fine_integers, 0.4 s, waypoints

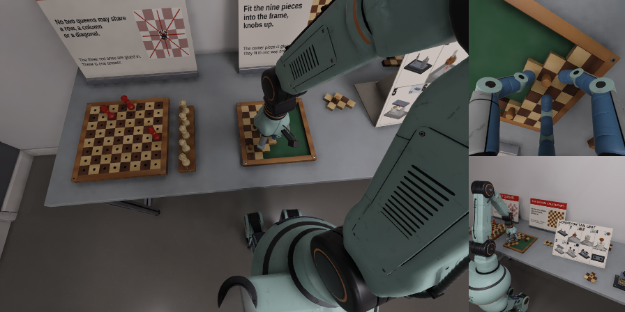R 310 78 50, 2 0 -100, 3 100 0, 37, tips 0 -27 146, 23 13 146, -23 13 146. Base. Head -5 69. Camera 30 205 627, 36 -3 -93, -9 -100 0
30986,7795,4985,473,31257,-38,3735,0,-2671,14636,2322,1307,14623,-2321,1313,14629,0,0,0,-888,11998

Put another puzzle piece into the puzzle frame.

32948,3742,7933,813,31271,-15,3733,0,-2712,14645,2390,1351,14672,-2304,1290,14624,-16,-1,-1,-890,11991
